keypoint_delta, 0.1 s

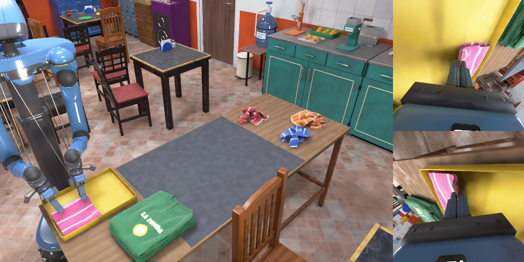R -711 1117 997, 46 85 -26, -57 51 65, 6. L -621 1117 1075, 20 85 -49, 57 -51 -65, 6. Base. Camera 1981, -2 56 83, 100 3 0

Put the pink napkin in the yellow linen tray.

R486514517496501502503496494 L490514515493502500499497495 B500500500
